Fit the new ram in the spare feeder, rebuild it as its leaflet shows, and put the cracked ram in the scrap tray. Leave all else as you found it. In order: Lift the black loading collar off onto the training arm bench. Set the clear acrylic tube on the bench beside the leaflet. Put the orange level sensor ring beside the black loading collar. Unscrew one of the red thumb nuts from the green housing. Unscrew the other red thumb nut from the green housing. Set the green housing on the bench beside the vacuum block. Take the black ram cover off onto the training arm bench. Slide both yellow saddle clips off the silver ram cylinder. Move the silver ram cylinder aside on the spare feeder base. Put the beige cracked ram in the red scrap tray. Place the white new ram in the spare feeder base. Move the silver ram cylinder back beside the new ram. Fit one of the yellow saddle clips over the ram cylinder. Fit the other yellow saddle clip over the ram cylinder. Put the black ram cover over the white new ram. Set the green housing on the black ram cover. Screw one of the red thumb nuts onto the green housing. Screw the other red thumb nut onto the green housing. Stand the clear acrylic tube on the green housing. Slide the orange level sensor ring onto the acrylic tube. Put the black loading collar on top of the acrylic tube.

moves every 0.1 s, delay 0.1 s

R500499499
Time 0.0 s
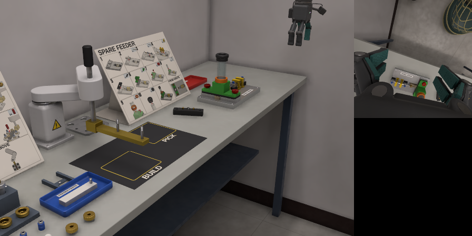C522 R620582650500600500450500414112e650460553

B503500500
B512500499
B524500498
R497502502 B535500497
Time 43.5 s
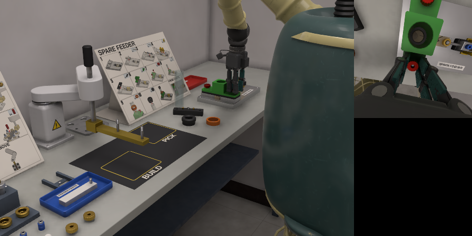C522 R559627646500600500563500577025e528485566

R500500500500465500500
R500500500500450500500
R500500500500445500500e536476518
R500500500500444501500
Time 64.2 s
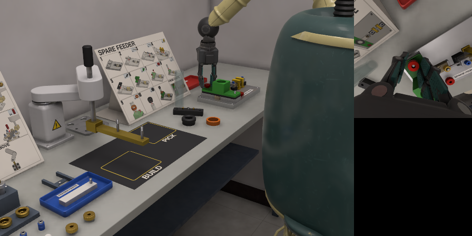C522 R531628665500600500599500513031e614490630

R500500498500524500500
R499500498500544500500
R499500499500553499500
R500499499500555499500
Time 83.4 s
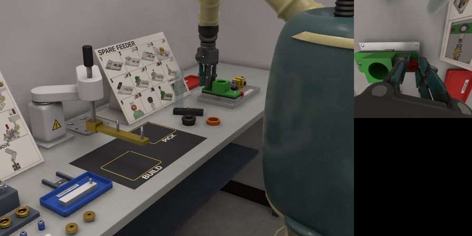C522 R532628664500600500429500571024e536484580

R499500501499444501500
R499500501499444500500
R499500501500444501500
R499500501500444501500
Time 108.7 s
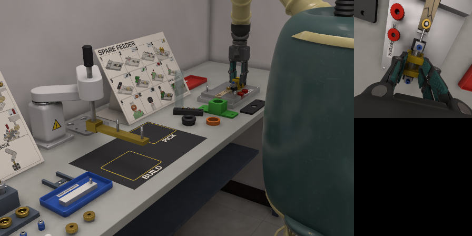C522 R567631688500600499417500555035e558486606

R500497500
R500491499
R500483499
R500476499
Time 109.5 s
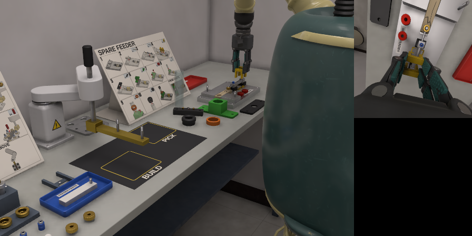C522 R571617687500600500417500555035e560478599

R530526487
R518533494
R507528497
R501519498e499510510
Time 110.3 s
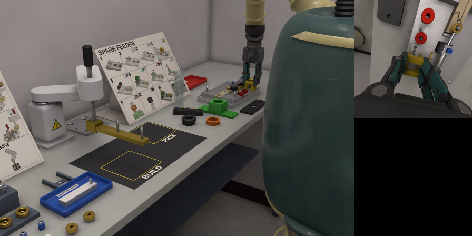C522 R582631682500600499417500555035e567481607

hold
R501501500500500500514
R501501500500500500513
hold
hold
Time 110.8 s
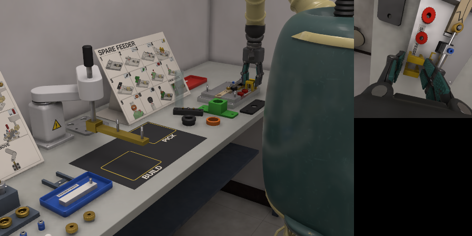C522 R582632682500600499417500555048e567481607

R499493499
R499483499
R496471502
R488462505
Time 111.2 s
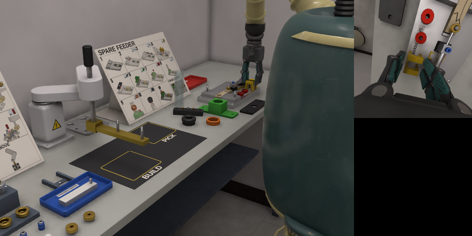C522 R582628682500600499417500555048e567479605

R476469510500500500484
R464489516
R467514515
R481536508e486523518
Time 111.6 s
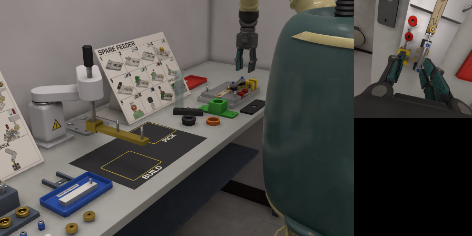C522 R572617686500600500417500556036e562477599

R495541502e494521521
R500532499e500515517
R500518498e502508510
R500508498e501503504
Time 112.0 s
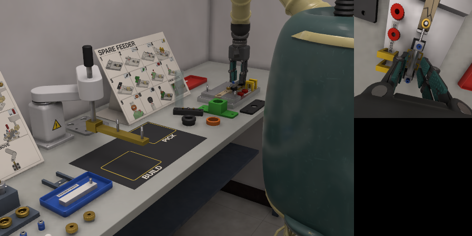C522 R567632689500600499417501556032e558486607

hold
hold
hold
R500499500500500500475
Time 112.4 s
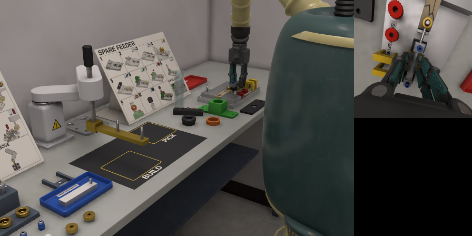C522 R567634688500600499417500555032e558487608

hold
hold
hold
hold
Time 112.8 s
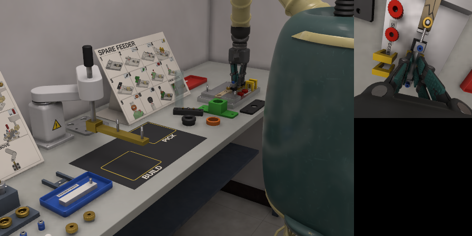C522 R567634688500600499417500555015e558487608

hold
R499494499
R499483499
R491480505
R476487514
R469503519
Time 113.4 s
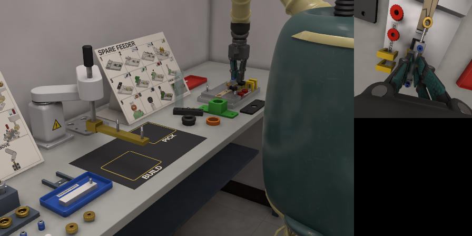C522 R566628689500600500417500555015e557485605

R473519517
R484524510
R495519504
R500510500
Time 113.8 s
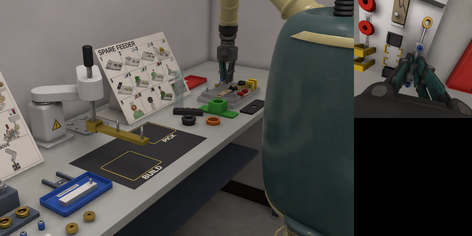C522 R555634696500600499417501555015e551493609

R500503499
hold
hold
R500501499
R499502499500500500517
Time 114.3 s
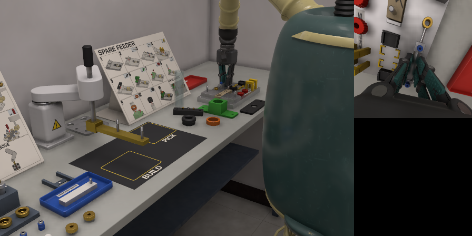C522 R555637696500600499417500555015e551495610

hold
hold
R500502500
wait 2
R500499499
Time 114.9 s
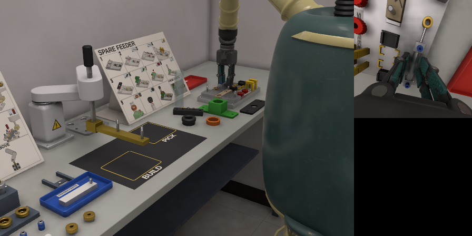C522 R555637696500600499417500555032e551495610

R500491499
R500482497
R500471490
R499465481500500500508e498477473
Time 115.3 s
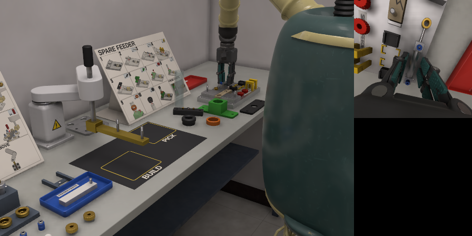C522 R555634696500600499417500555032e552493608

R497471469e495475467
R496484459
R496497455
R497508456
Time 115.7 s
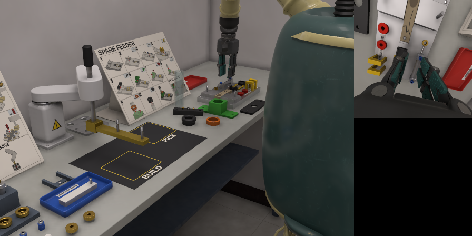C522 R554622683499600500417500555032e551482596

R497521465
R498530477
R499529488
R500521496
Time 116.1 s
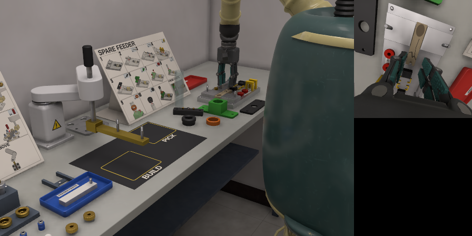C522 R553630668500600500417500555040e550480591

R500509498
R500502498
hold
hold
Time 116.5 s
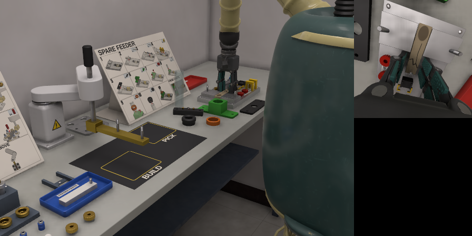C522 R553636667500600500417500555040e549482594

hold
hold
R499500499
R499501498500500500474
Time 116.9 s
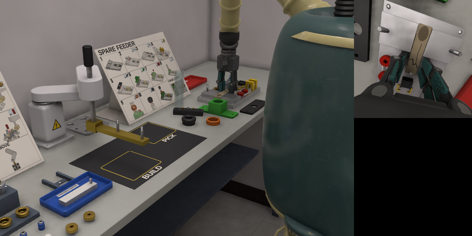C522 R553636667500600499417500555040e550482594

hold
hold
hold
R499498500
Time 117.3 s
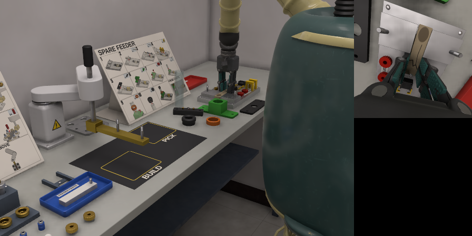C522 R553636667500600499417500555025e549482594

R499489500
R498478503
R493467511
R485464521e493496486
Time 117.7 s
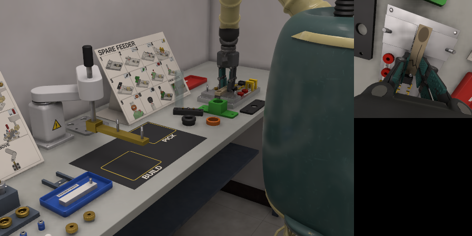C522 R552630668500600499417500555025e549481592

R480478532
R475495542
R472504547
R472506547
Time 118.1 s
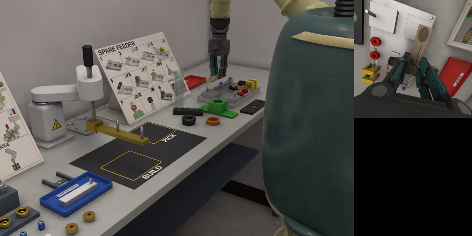C522 R543623683500600499417501555025e545484592

R473507544
R473508543
R472510544e490536525
R471511544
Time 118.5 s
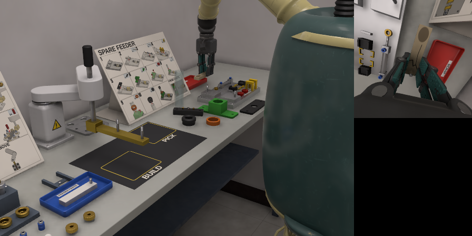C522 R531626702500600499417501555025e541497603

R471511543
R474510540
R481511529
R489512516
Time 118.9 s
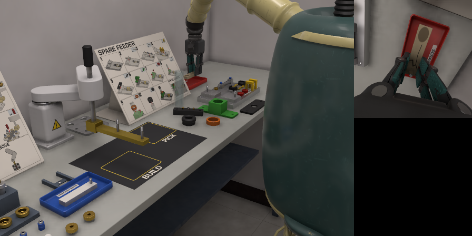C522 R519631720501600499417501555025e538515614

R495507506
R499501501501501501500
hold
hold
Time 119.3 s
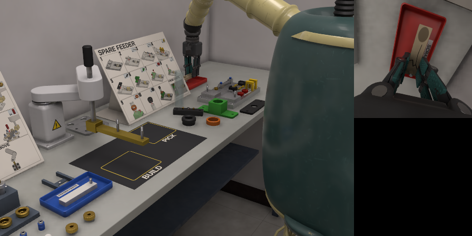C522 R517633723499600500417500556025e538520618

R500490499
R500482498
R502489496
R503504496
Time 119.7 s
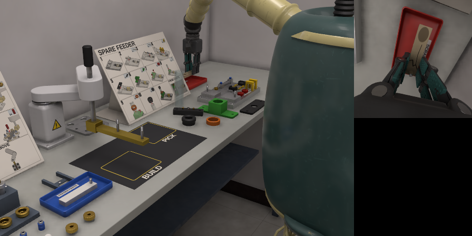C522 R517629722499600500417500556025e538518617

R503520498
R502528499
R501523499e495514503
R500513499e495510501
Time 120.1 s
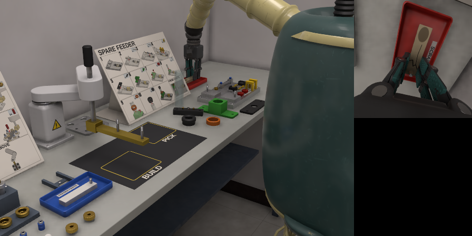C522 R518638721500600499417500556025e538520618

R500505498e498504500
R500501499
hold
hold
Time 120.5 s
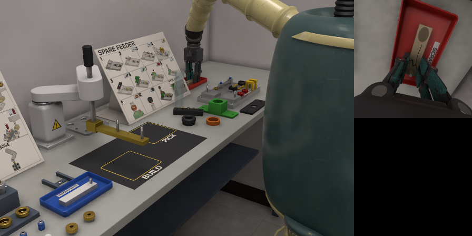C522 R518640721499600500417500556025e537523618

R500500499500500500515
R500500499500500500511
hold
hold
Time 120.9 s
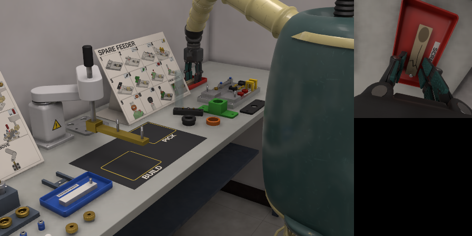C522 R518641721500600499417500556036e537523618

R500498499
R500489500
R500476500
R499461499
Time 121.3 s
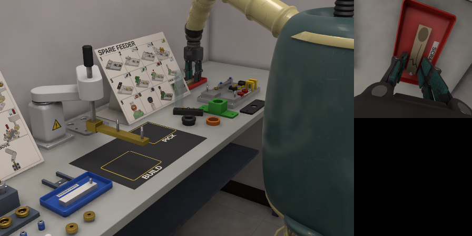C522 R518638721500600499417500556036e537522618

R499451496
R500448490500497500500
R500450481500493500500
R500458469500489499500
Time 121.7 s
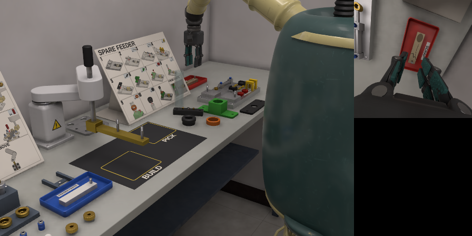C522 R518617719499600500415499553036e539511613

R501467457500485499500
R500479449500482500500e501460461
R501488446500481500500
R501493445499481499500
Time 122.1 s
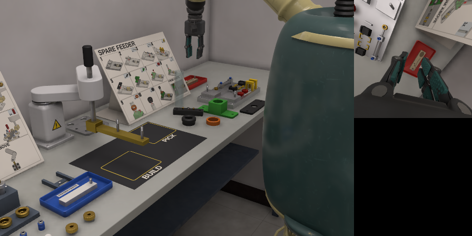C522 R519605700499600501406499533036e541492598

R501495445499481499500
R502495445499481499500
R502494445499481499500
R501494445499480500500
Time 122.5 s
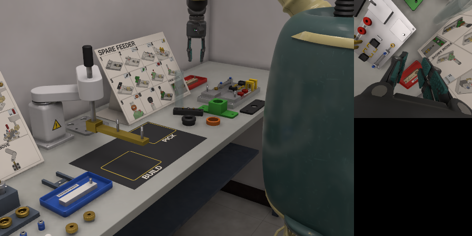C522 R520603677500600500400500505036e545478582

R500495445499480500500
R499495445499481499500
R498494445499481499500e512479466
R496494445499480500500e514480467
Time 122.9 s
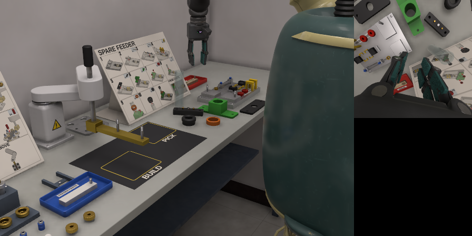C522 R520600653500600500403500476036e552466568

R495494445499480500500
R495495446499481500500
R493495446499480500500
R491495445499480500500
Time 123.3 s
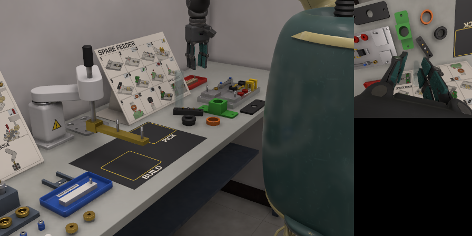C522 R518598630500600500414500449036e559458554

R489496446500480500500
R486496446499481500500
R483496446499481500500
R480497448499480500500e508495475
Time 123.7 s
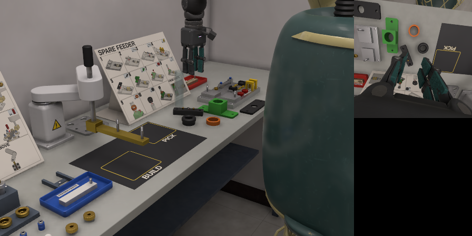C522 R514596606500600500433500426036e565453541

R478497449499480500500
R476497449499481500500
R475498449499481500500
R473499450499481500500e507497499
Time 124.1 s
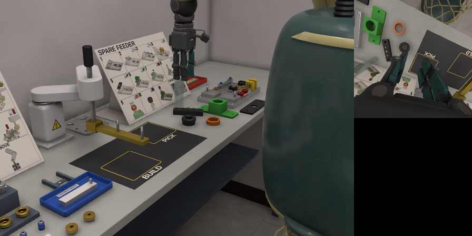C522 R505595584501600501457501410036e568451530

R470499452499481500503e506497507
R469498455499482501500e503498513
R469499455499482501497e498500509
R468499454499482500500e494503511
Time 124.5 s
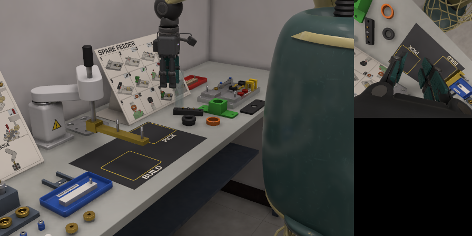C522 R493594563501600501483501401039e570450529

R467500453499482500500e490505513
R468501454498482501500e488506516
R470502455498482501500e485507516
R470502454499482501500e482509510
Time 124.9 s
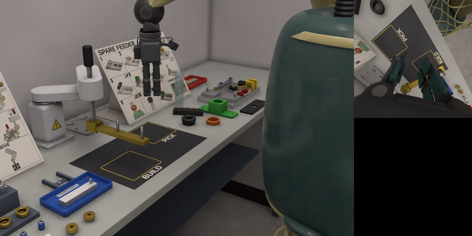C522 R480595543501600500510500401035e566452532

R469501453499482500500e480511513
R469501454499482500500e478512510
R469501456499482501500e476514511
R469501455499482501500e474516511
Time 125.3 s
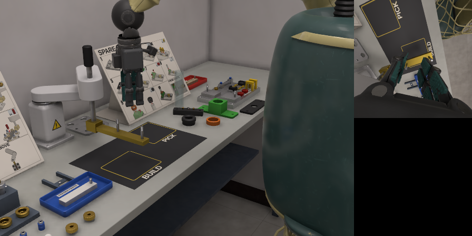C522 R467595524501600501537500407035e557457536

R469501454499482500500e473517503
R470500454499482500500e472517497
R470500453500482501500e471520504
R471504455500482501500e468524506
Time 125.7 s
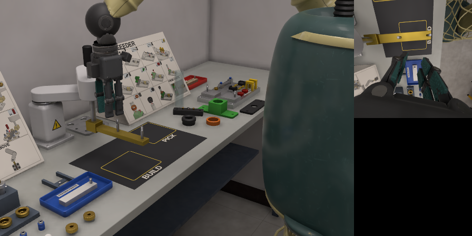C522 R454595504501600501561500420035e545464536

R472511458499483500500e464530508
R473522461499484500500e460536510
R476533466499487501500e460539507
R484543476499491501500e463539507
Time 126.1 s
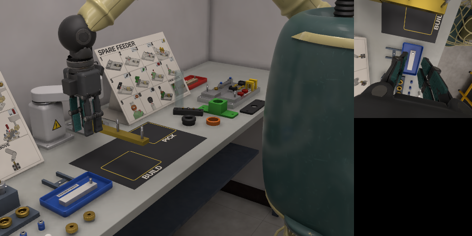C522 R442602486501600501579500438035e530477539

R492550486500495501500e468537507
R497553495e474532504
R501551499e477532509
R502540501e482526511
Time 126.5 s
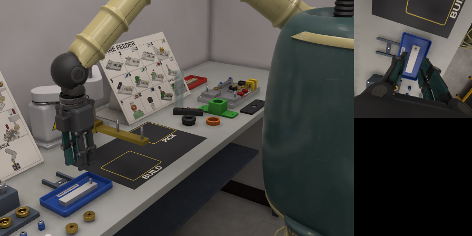C522 R439623480501600501583500444035e515493541

R500527502e488520510
R500513502
hold
hold
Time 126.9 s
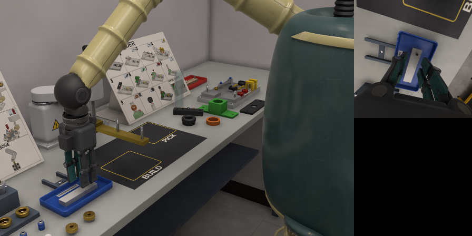C522 R439633480500600501582500443035e509502545

hold
R500500500
hold
R502497501
R504491504
